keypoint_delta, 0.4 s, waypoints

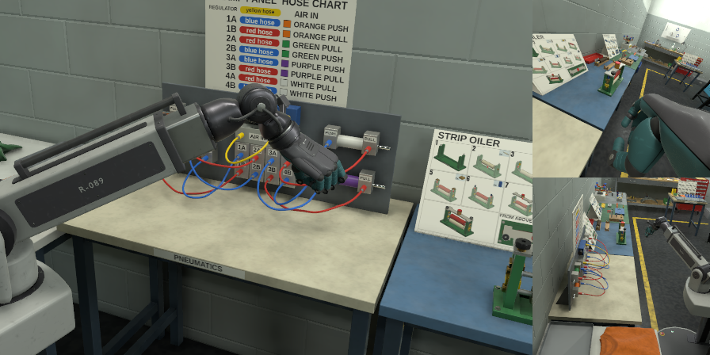R 127 441 1031, 13 93 34, 93 1 -38, 6, tips 17 30 104, 18 65 105, 6 36 87, -8 32 78, -18 32 70. Base. Camera 719, 2 38 93, 100 -4 0

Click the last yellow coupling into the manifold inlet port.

R503501490505500497497500501t500500500i500500500m500500499r500500499l500500500 B500500500
